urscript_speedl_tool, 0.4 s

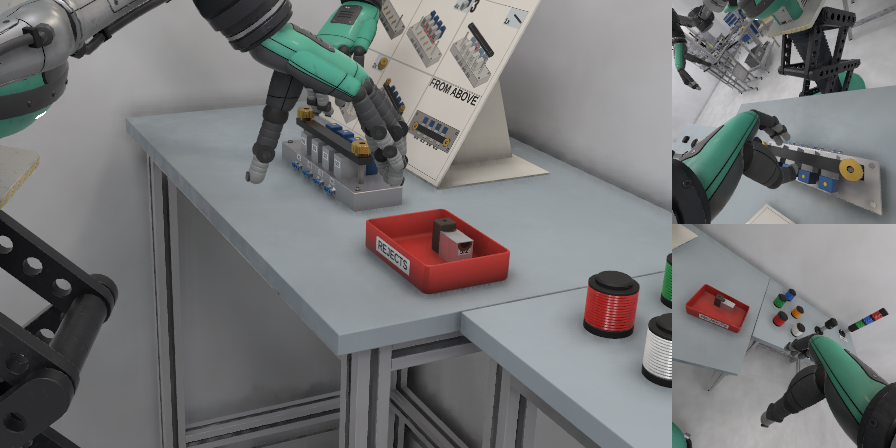R -5 280 851, 0 100 0, 98 0 18, 96, tips 15 -12 123, 21 106 124, 4 106 125, -13 107 122, -28 104 102. L 2 352 1366, 0 100 0, 44 0 90, 38, tips 15 -20 124, 24 -73 125, 6 -73 125, -10 -41 66, -21 -39 60. Camera 466, 1 36 93, 100 -2 0

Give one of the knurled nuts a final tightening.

speedl(in_tool([0.000, 0.000, 0.000, 0.00, 0.00, 0.00]), a=5) # right
rq_move(0) # right
set_thumb([0.000, 0.000, 0.000]) # right
set_index([0.000, 0.000, 0.000]) # right
set_middle([0.000, 0.000, 0.000]) # right
set_ring([0.000, 0.000, 0.000]) # right
set_little([0.000, 0.000, 0.000]) # right
speedl(in_tool([0.065, 0.057, 0.000, 0.00, 0.00, -0.73]), a=5) # left
rq_move(153) # left
set_thumb([0.000, 0.000, 0.000]) # left
set_index([0.000, 0.000, 0.000]) # left
set_middle([0.000, 0.000, 0.000]) # left
set_ring([0.000, 0.000, 0.000]) # left
set_little([0.000, 0.000, 0.000]) # left
